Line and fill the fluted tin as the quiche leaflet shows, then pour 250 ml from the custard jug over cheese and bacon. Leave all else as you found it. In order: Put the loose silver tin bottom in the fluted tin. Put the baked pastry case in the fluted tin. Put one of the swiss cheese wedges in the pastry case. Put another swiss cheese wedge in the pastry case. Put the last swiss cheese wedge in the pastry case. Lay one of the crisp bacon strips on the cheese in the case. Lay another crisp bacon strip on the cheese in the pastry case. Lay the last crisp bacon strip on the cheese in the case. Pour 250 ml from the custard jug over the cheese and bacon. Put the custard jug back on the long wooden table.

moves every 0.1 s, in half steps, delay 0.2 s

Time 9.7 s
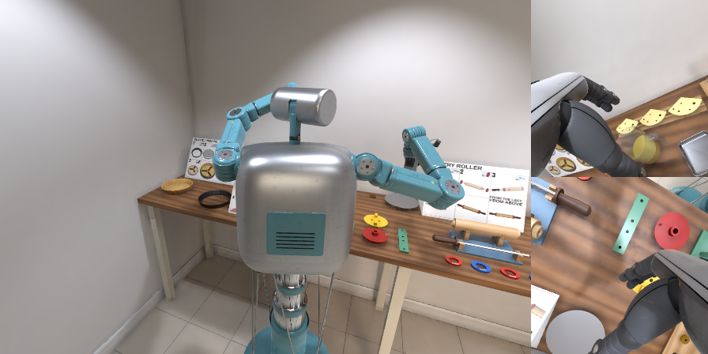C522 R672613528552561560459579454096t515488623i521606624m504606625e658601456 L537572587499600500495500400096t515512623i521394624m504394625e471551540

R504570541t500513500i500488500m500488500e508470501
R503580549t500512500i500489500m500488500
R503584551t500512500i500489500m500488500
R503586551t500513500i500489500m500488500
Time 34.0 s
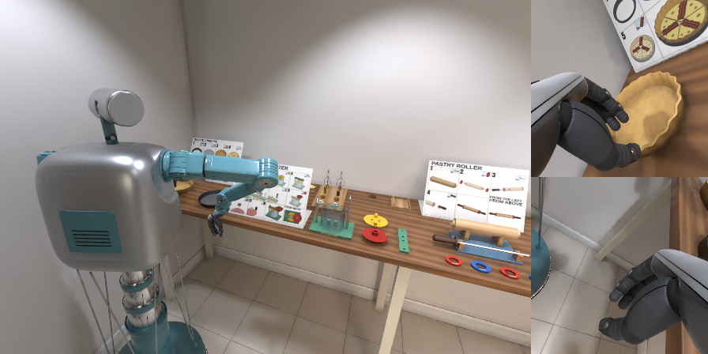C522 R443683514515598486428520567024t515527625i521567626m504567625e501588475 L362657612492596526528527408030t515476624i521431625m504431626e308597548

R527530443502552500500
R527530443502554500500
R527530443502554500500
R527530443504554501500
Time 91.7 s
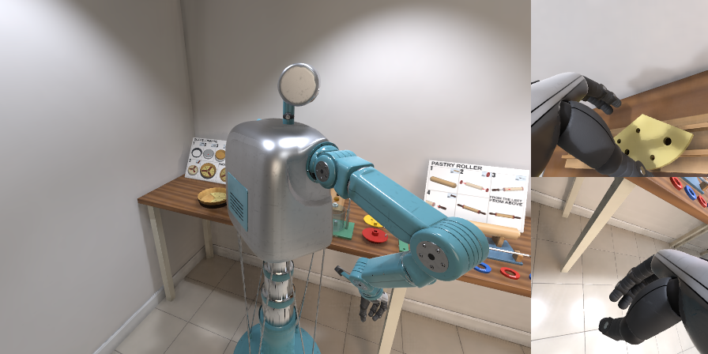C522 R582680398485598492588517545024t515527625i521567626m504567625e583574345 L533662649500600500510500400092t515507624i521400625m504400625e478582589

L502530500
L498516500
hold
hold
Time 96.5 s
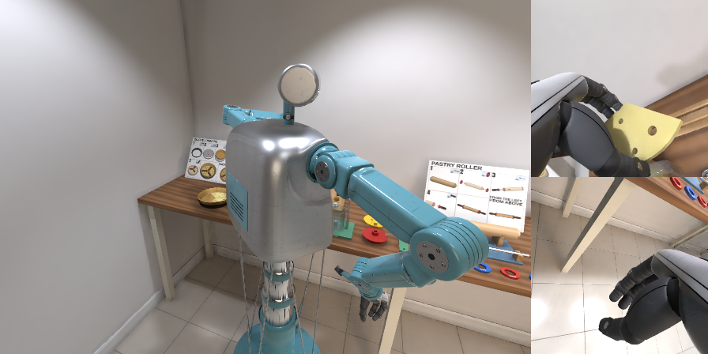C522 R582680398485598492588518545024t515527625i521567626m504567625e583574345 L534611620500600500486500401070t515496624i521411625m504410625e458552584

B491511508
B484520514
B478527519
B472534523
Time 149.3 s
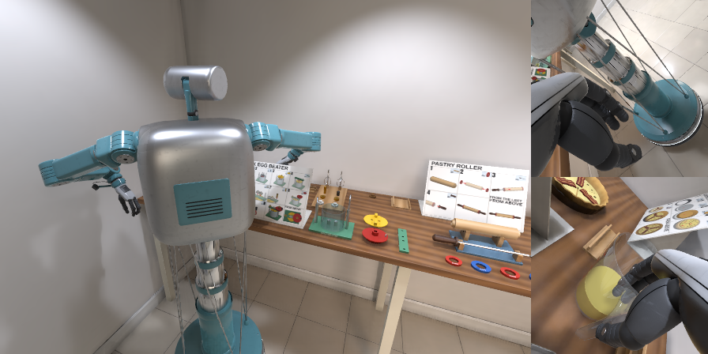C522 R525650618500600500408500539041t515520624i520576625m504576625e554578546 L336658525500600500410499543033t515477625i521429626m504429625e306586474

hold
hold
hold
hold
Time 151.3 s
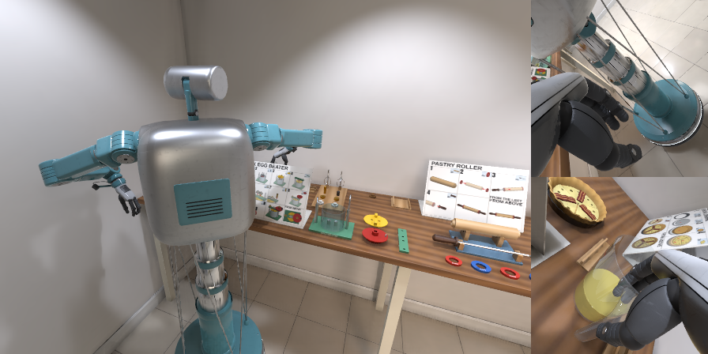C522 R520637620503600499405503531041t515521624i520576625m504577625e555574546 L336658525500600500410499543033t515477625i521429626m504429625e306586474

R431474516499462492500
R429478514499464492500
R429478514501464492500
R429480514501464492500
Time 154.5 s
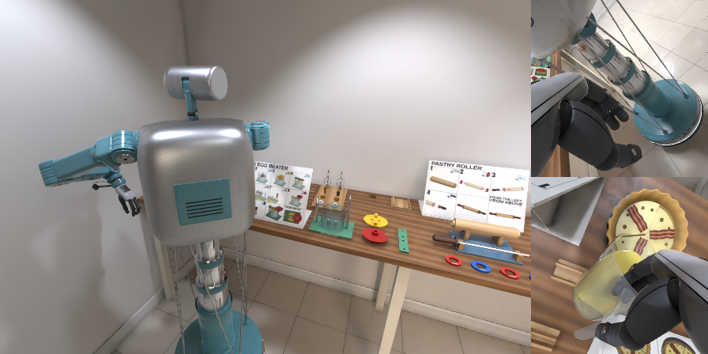C522 R447626620555557561461582459041t516520624i522576625m504576625e494570580 L336658525500600500410499543033t515477625i521429626m504429625e306586474

R490500488509500491500
R495500493505500495500
R497498495
R498498498502500498500
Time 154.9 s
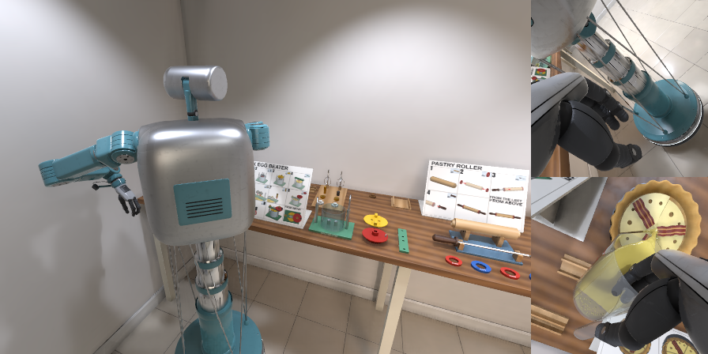C522 R444627617560544566470590468041t516520624i522576625m504576625e487571580 L336658525500600500410499543033t515477625i521429626m504429625e306586474

R498500498502500498500
R498500498502500498500
R499498496502500498500
R497498495503500496500
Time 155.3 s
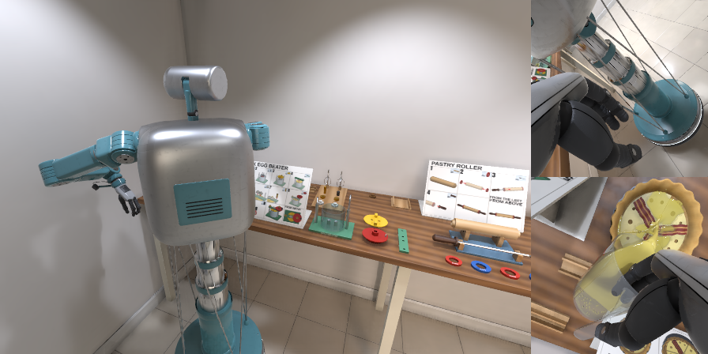C522 R444627616561542567471591469041t516520624i522576625m504576625e486571579 L336658525500600500410499543033t515477625i521429626m504429625e306586474

hold
R498498498502500498500
R498498498502500498500
R496498497502500498500
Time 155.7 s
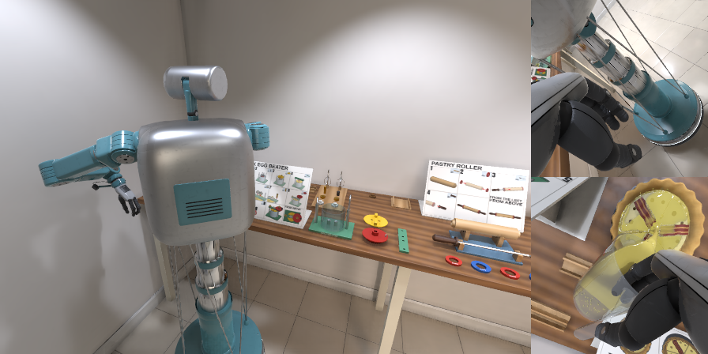C522 R443627616562540568473591470041t516520624i522576625m504576625e485571579 L336658525500600500410499543033t515477625i521429626m504429625e306586474

R496498497502500498500
R499498496502500498500
R499498496502500498500
R498498498502500498500
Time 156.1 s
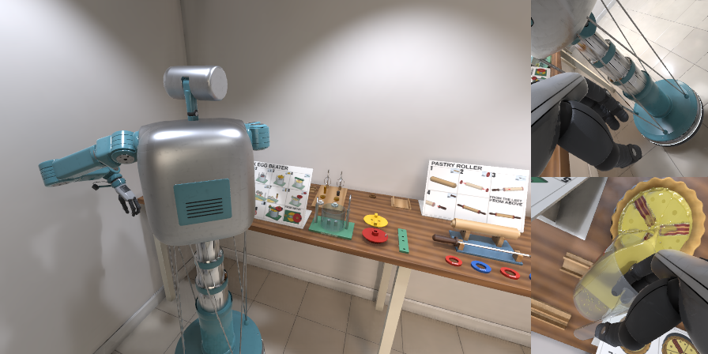C522 R443627615562539568474592472041t516520624i522576625m504576625e485571579 L336658525500600500410499543033t515477625i521429626m504429625e306586474

R496498497503500496500t503537487
hold
R498498498502500498500
R498498498502500498500
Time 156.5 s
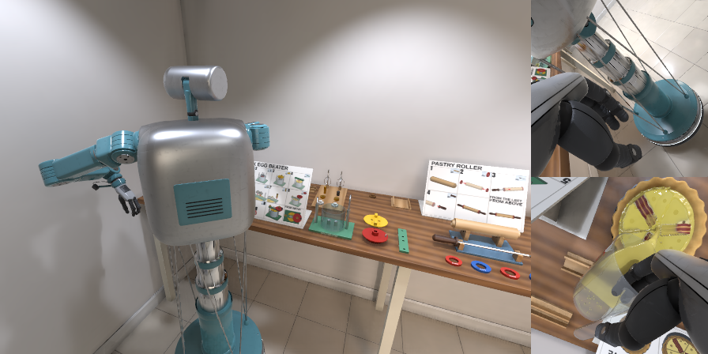C522 R442626615563537569475593473041t516520624i522576625m504576625e484572579 L336658525500600500410499543033t515477625i521429626m504429625e306586474

R497498495502500498500
R497498495502500498500
R497500495502500498500
R498500498503500496500
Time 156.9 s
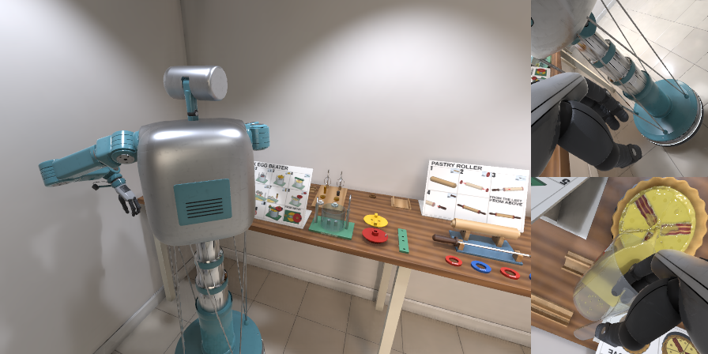C522 R442626614563535569476594474041t516520624i522576625m504576625e483572579 L336658525500600500410499543033t515477625i521429626m504429625e306586474

R498498498503500496500
R498498498502500498500
R496498497504500499500
hold
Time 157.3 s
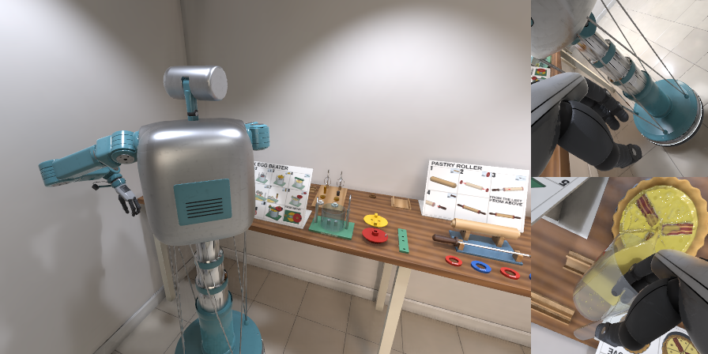C522 R442626614564533570478594475041t516520624i522576625m504576625e482572579 L336658525500600500410499543033t515477625i521429626m504429625e306586474

R497500495502500498500
hold
R499498496503500496500
R498498498
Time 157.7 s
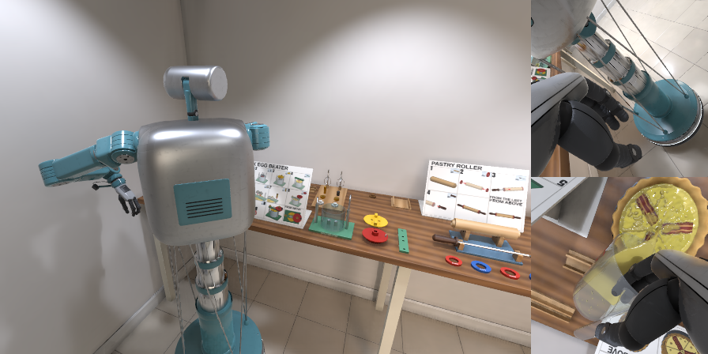C522 R441626613564531570478595477041t516520624i522576625m504576625e481572579 L336658525500600500410499543033t515477625i521429626m504429625e306586474

R496498497502500498500
R496500497502500498500
R497500495503500496500
hold
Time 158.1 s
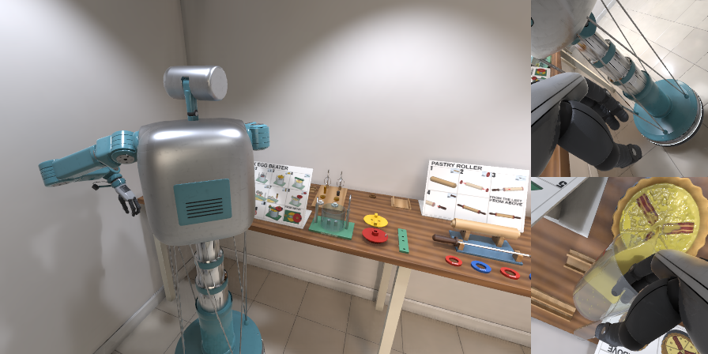C522 R441626613564530571480596478041t516520624i522576625m504576625e480572578 L336658525500600500410499543033t515477625i521429626m504429625e306586474

R498498498502500498500
R498498498504500499500
R497498495
R497500495503500496500
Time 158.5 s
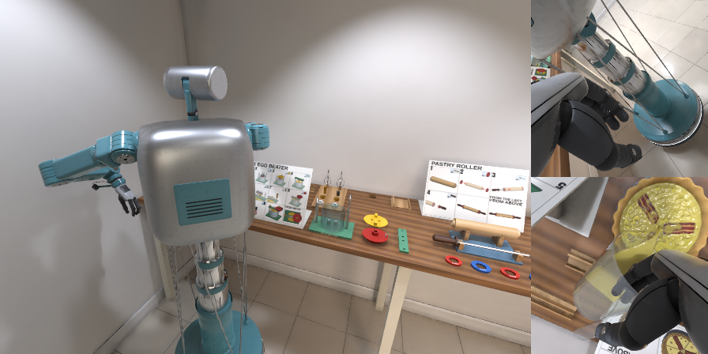C522 R440626612565527571481596480041t516520624i522576625m504576625e479572578 L336658525500600500410499543033t515477625i521429626m504429625e306586474

R497500495t502537487i499474493
R496500497503500496500
R498498498
R499498496502500498500
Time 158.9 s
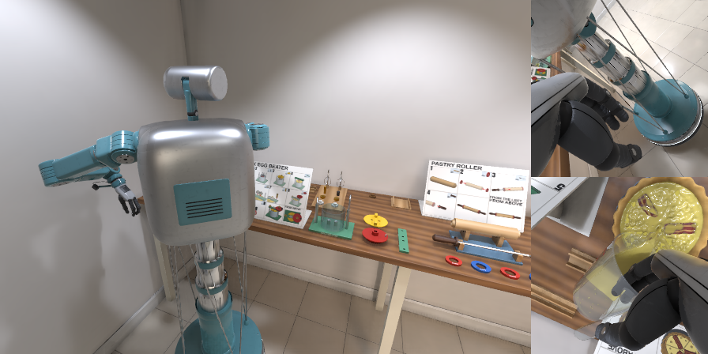C522 R440626612565525572483597481041t516520624i522576625m504576625e478573578 L336658525500600500410499543033t515477625i521429626m504429625e306586474

R499500496504500499500
R498500498502500498500
R505498507495500505500
R515496518486500512500e529484508
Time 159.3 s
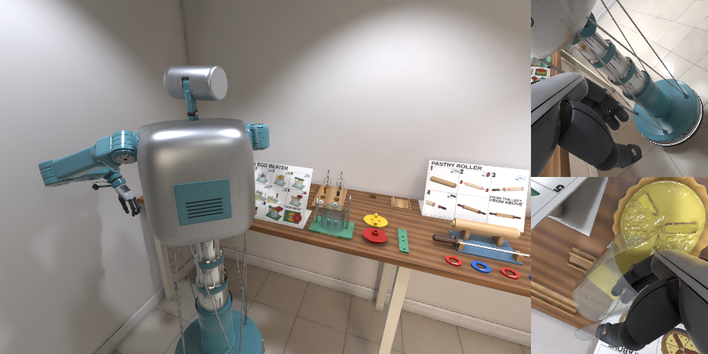C522 R439626611566523572484597483041t515520624i522576625m504576625e477573578 L336658525500600500410499543033t515477625i521429626m504429625e306586474

R526498528479500519500
R530498533474500524500
R532494533472500526500
R532492533472500526500
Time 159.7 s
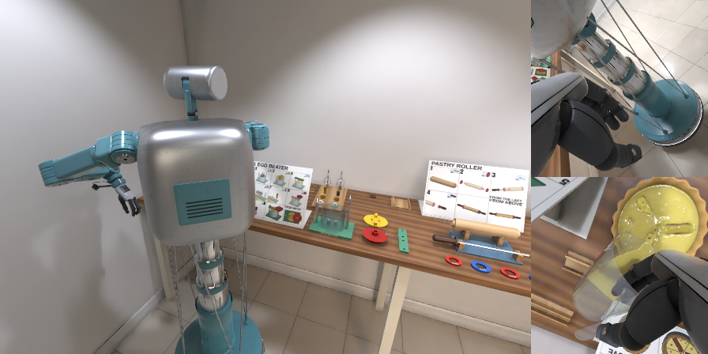C522 R443626615562538568474593472041t515520624i522576625m504576625e482571579 L336658525500600500410500543033t515477625i521429626m504429625e306586474

R532488533474500526500
R533486533472500528500
R533486535472500528500
R533488535472500526500
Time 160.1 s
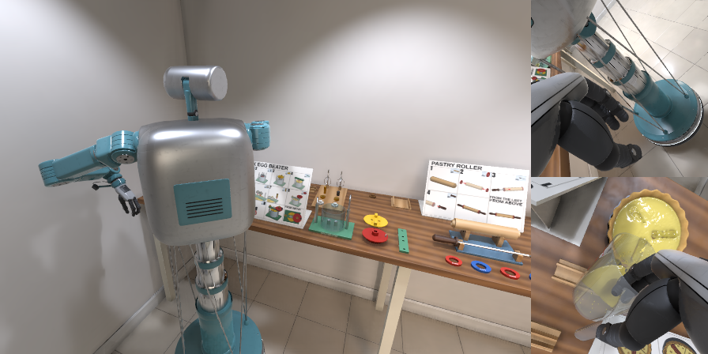C522 R448626621554560559459580456041t515520624i522576625m504576625e494570580 L336658525500600500410500543033t515477625i521429626m504429625e306586474

R530492533472500526500
R528496530472500526500
R528502528472500526500
R524504526474500526500
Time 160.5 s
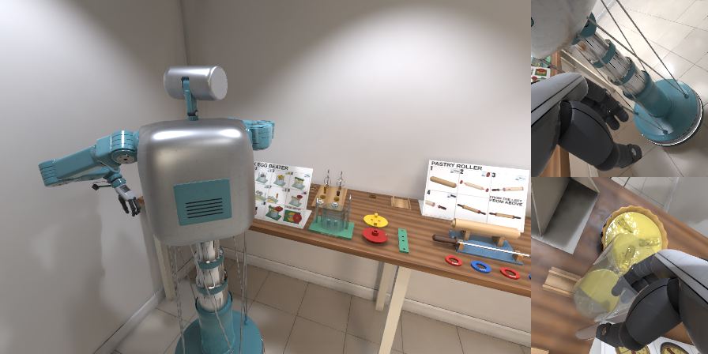C522 R455624628539581544445559441041t515520624i522576625m504576625e500570580 L336658525500600500410499543033t515477625i521429626m504429625e306586474

R519508521476498523500
R514508514483498518500
R507504507491500509500
hold
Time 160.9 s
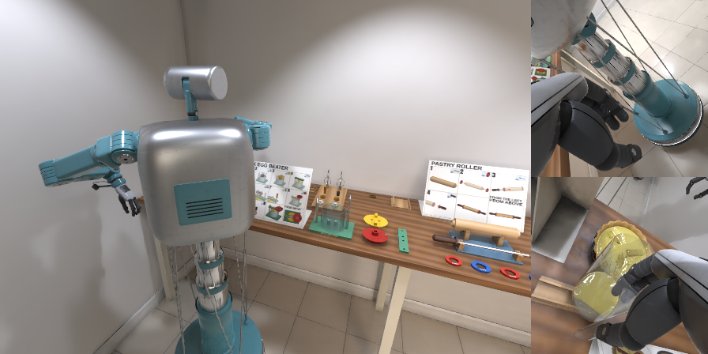C522 R460626633521595524436532430041t515520624i522576625m504576625e496571580 L336658525500600500410499543033t515477625i521429626m504429625e306586474

hold
R500498500500500500500
Rt505537487i498474493
hold
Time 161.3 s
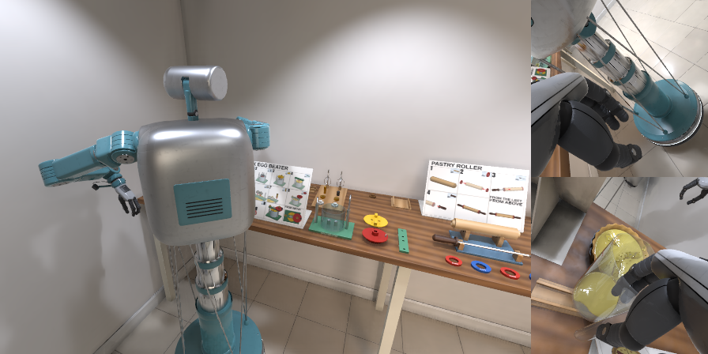C522 R460627634519596522435529430041t515520624i522576625m504576625e493571580 L336658525500600500410499543033t515477625i521429626m504429625e306586474

hold
hold
hold
hold
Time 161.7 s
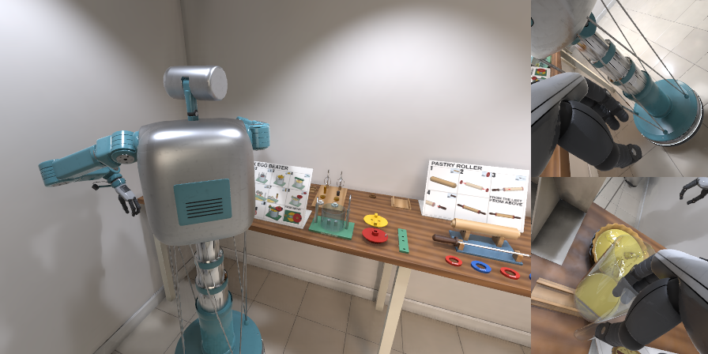C522 R460627634519596522435529430041t516520624i520576625m504576625e493571580 L336658525500600500410499543033t515477625i521429626m504429625e306586474

hold
hold
R500498498498500502500t502537487
hold
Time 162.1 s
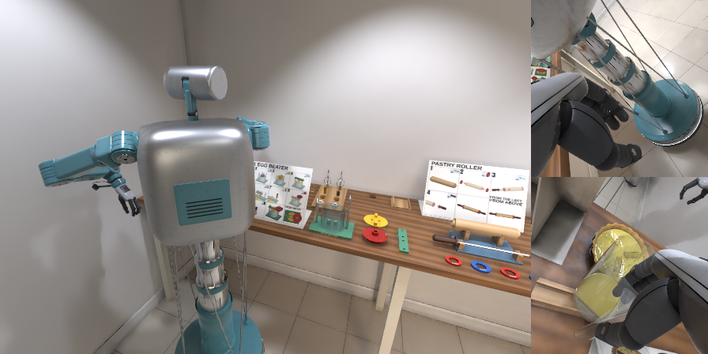C522 R460627634519596522435529430041t517520624i520576625m504576625e493571580 L336658525500600500410499543033t515477625i521429626m504429625e306586474

hold
hold
hold
hold
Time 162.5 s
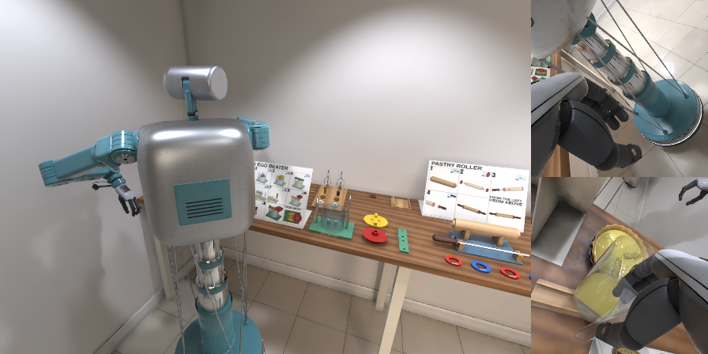C522 R460627634519596521435528429041t516520624i520576625m504576625e493571580 L336658525500600500410499543033t515477625i521429626m504429625e306586474

hold
hold
hold
hold
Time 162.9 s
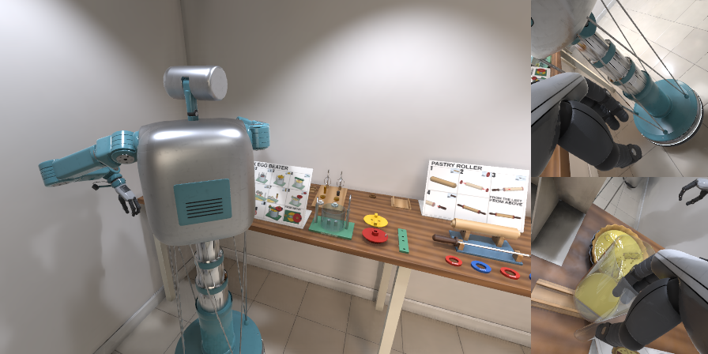C522 R460627634519596521435528429041t516520624i520576625m504576625e493571580 L336658525500600500410499543033t515477625i521429626m504429625e306586474

hold
hold
Rt501537487
hold
